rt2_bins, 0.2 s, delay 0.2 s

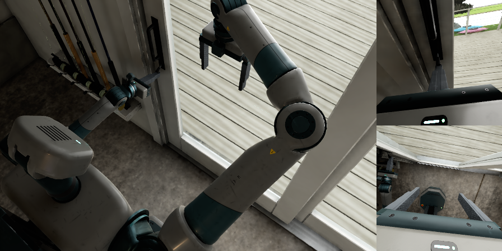R 599 -51 1216, 0 0 -100, 0 -100 0, 128. L 703 375 813, 94 0 -35, 0 -100 0, 0. Camera 37 -401 2007, 38 35 -85, 62 -78 -4

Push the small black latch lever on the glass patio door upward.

0 128 128 128 128 128 128 0 128 128 138 128 128 128 255
